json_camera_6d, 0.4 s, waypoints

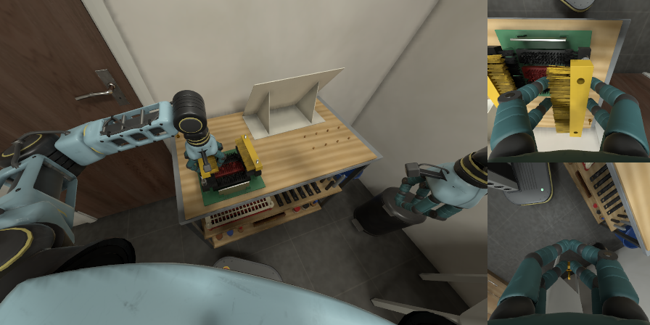R 400 99 392, 0 58 81, 29 -78 56, 0, tips 19 -4 130, 19 7 130, -19 7 131, -19 -7 131. L -119 -2 534, -3 46 89, -95 27 -17, 50, tips 19 33 131, 19 -33 131, -19 -33 131, -19 33 131. Base. Head 11 54. Camera 610, 0 -58 -81
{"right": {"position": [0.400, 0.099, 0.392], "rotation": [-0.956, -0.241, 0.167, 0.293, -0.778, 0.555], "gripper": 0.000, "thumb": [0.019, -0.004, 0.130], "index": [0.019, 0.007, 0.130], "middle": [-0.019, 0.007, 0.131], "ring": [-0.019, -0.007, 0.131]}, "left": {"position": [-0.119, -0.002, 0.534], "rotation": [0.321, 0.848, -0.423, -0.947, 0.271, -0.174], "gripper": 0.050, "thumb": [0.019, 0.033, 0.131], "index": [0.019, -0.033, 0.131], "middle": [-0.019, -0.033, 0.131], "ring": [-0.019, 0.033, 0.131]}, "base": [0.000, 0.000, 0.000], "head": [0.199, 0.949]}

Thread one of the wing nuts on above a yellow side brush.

{"right": {"position": [0.400, 0.099, 0.392], "rotation": [-0.954, -0.247, 0.172, 0.301, -0.776, 0.555], "gripper": 0.000, "thumb": [0.019, 0.005, 0.126], "index": [0.019, -0.007, 0.123], "middle": [-0.019, -0.009, 0.123], "ring": [-0.019, 0.009, 0.123]}, "left": {"position": [-0.132, 0.003, 0.533], "rotation": [0.318, 0.847, -0.426, -0.947, 0.260, -0.190], "gripper": 0.036, "thumb": [0.019, 0.021, 0.129], "index": [0.019, -0.013, 0.127], "middle": [-0.019, -0.012, 0.126], "ring": [-0.019, 0.013, 0.126]}, "base": [0.000, 0.000, 0.000], "head": [0.196, 0.949]}
